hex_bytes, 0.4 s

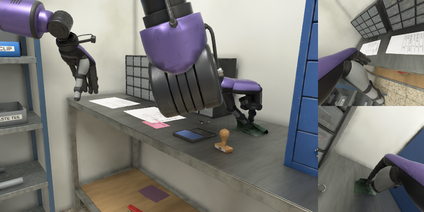R 380 274 993, 40 91 10, 88 -41 24, 0, tips 27 71 216, 29 97 218, 12 79 110, -17 75 98, -39 74 89. L -348 198 1161, 0 100 0, -11 0 -99, 168, tips 26 19 216, 37 -182 218, 7 -183 219, -22 -184 213, -49 -181 180. Camera 1207, 0 22 98, 100 -1 0

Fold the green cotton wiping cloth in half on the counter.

846846877993853708FFB800800800800800800800800800800800800800800800800800800800800800000800800800800800800800800800800800800800800800
